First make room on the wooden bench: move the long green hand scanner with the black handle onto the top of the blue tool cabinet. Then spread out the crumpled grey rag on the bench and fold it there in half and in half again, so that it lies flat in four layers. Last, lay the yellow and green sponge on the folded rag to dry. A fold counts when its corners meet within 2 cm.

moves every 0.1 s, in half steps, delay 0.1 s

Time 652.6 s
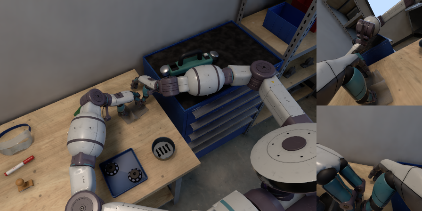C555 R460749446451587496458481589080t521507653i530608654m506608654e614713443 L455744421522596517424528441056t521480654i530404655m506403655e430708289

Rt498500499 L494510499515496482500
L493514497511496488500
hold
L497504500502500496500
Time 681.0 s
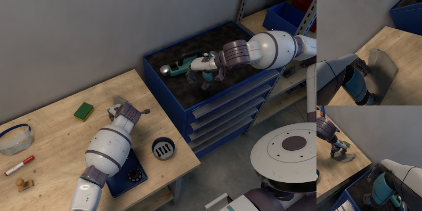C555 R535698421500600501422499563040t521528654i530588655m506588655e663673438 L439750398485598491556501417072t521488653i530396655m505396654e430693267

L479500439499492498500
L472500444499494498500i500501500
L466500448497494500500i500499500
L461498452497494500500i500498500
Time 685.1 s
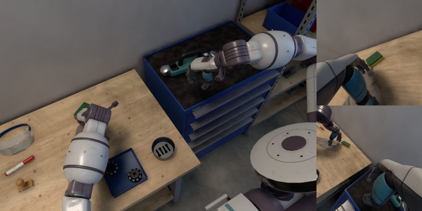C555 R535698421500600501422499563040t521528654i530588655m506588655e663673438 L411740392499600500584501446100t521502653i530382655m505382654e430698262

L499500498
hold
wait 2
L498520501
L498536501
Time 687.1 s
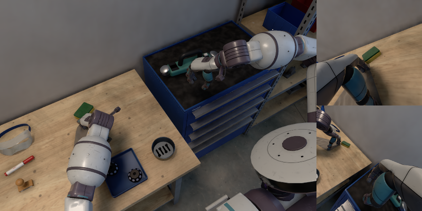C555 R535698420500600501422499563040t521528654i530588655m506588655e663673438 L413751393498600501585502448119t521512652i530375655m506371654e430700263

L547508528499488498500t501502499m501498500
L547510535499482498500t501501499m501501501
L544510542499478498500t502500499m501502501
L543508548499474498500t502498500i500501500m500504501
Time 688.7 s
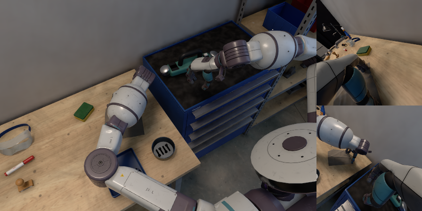C555 R535698420500600501422499563040t521528654i530588655m506588655e663673438 L446751432499600499596501529111t522506653i530374654m506373654e445699332

L529510555500472500500
L523510547500476500500
L517510535500482500500t502500500
L508510519m500502500
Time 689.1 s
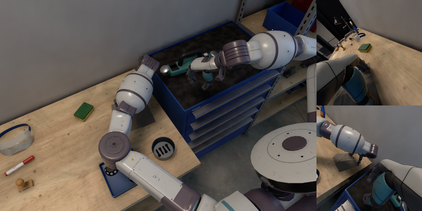C555 R535698421500600501422499563040t521528654i530588655m506588655e663673438 L451751442499600499588502547111t522506653i530374654m506375655e453697345

hold
hold
hold
L501510502500498500500m500501500e504480502
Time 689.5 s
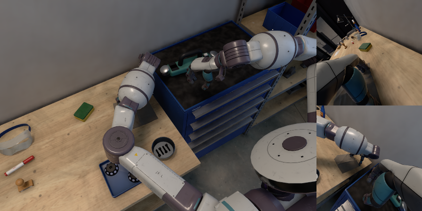C555 R535698420500600501422499563040t521528654i530588655m506588655e663673438 L452751443499600499588502548111t522506653i530374654m506375654e454697346

Lm500500501
hold
L500510503
Lt501500500
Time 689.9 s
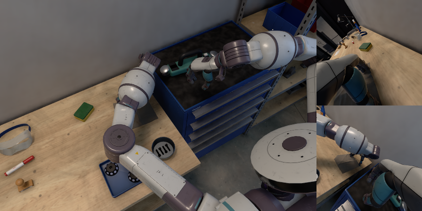C555 R535698420500600501422499563040t521528654i530588655m506588655e663673438 L452751443499600499587502549111t522506653i530374654m506374655e455694346

Lm499500500
hold
Lm499499500
Lm500499500
hold
hold
Lt501500500
hold
Lm500499500
hold
hold
Lm500499500
hold
hold
Lm500499501
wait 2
Lt500499500
Lt501500500
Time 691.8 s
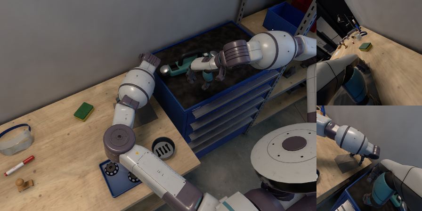C555 R535698420500600501422499563040t521528654i530588655m506588655e663673438 L452751443499600499587502549112t522506652i530374654m506373655e455694346

Lt501500500m500499500
Lt501500500
Lt500499500
Lt500499500
Lt500499500
Lt501500500
Lt501500500
Lt501500500
Lt501500500
Lt500500501
Lt500500501m500501500
Lt500499500
Lt500500499
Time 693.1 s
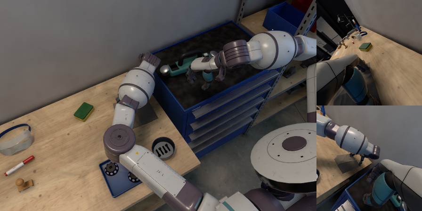C555 R535698420500600501422499563040t521528654i530588655m506588655e663673438 L452751443499600499587501549112t522506653i530374654m506373654e455694346

hold
hold
hold
hold
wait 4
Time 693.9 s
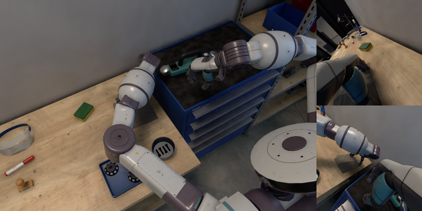C555 R535698420500600501422499563040t521528654i530588655m506588655e663673438 L452751443499600499587502549113t522506652i530374654m506373654e455694346

Lm500502501
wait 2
L498492501t500490502i500504500m500504500e500490497
L500480500500502500500t500488502i500507500m500507500e502472496
L503466493502508499500t499486501i500510500m500509500e496450483
L505460482502518499500t499489500i500510500m500510500e490442468
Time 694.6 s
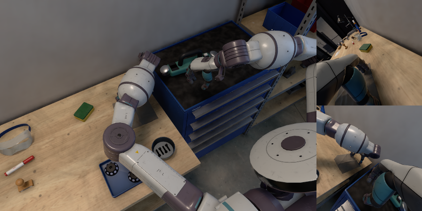C555 R535699421500600501422499563040t521528654i530588655m506588655e663674438 L452748443499600499588502547094t522495654i530381655m506379654e455689345

L505454472502528499500t500491500i500510500m500511500e479450453
L506466459500536497500t500492500i500510500m500511500e467468435
L507480454501544494500t500493500i500511500m500511500
L506490449503550493500t500499500i500511500m500511500
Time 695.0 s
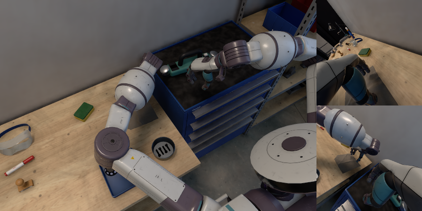C555 R535698421500600501422499563040t521528654i530588655m506588655e663674438 L454740435500600500598500522071t521485654i530394655m506393655e448681331

L510500444503552493500t500499500i500505500m500505500
L510500444504552492500t500499500i500504500m500505500e454510400
L510502444503552490500t500495500i500504500m500501500e459510397
L508502445503554490500t501482498i500512499m500506499e465514398
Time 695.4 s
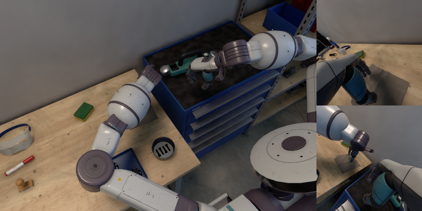C555 R535698421499600501422499563040t521528654i530588655m506588655e663673438 L456740423505600501598496483061t521483654i530402655m506400655e438682310

L508504445503554490500t500500499i500501500m500502500e468520395
L508500445504552492500t500504500i500497500m500501500
L508500445504552492500
L508500448503550490500
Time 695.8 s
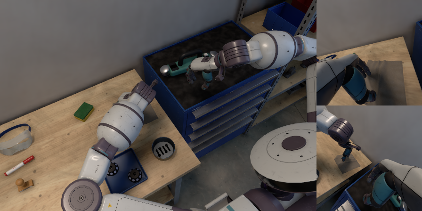C555 R535698421500600501422499563040t521528654i530588655m506588655e663673438 L458740411510600500583492445058t521481653i530403654m506402654e432687289

L505500455503542490500t500501500
L505502465503534493500
L503502476501526494500
L501502484500518497500e499506471
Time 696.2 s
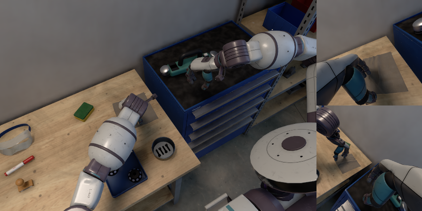C555 R535698421500600501422499563040t521528654i530588655m506588655e663673438 L459740403513599498565490425060t521482653i530402654m506402654e431692275

L500500493500508497500e500498483
hold
hold
L500500500
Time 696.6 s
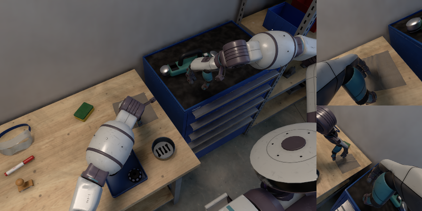C555 R535698421500600501422499563040t521528654i530588655m506588655e663673438 L460740402515599498562489422060t521482653i530402654m506402654e431692273

hold
hold
hold
L501500502
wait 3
L500518500
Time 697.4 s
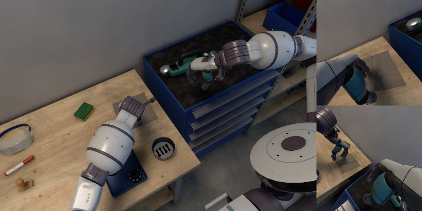C555 R535698421500600501422499563040t521528654i530588655m506588655e663673438 L460740402515599498562489422060t521482653i530402654m506402654e431692273

L500534500
L498534501
L498526501
L500520500
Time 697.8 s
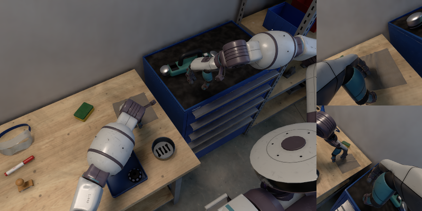C555 R535698421500600501422499563040t521528654i530588655m506588655e663673438 L459747403515599498562489422060t521482653i530402654m506402654e430694273

L502518499
hold
L500504500
hold
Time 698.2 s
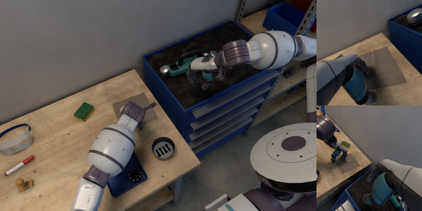C555 R535698421500600501422499563040t521528654i530588655m506588655e663673438 L460749403514599498562489422060t521482653i530402654m506402654e430695273

hold
L499500498
L498498497
L498498494
L497500492
L496500491
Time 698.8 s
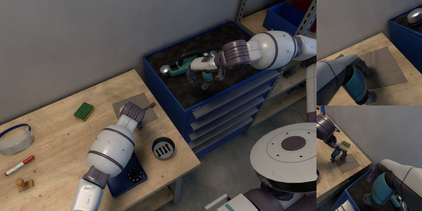C555 R535698421500600501422499563040t521528654i530588655m506588655e663673438 L459749402515599498562489422060t521482653i530402654m506402654e430695272

L496498491
L497494492
L497492492
L498490494
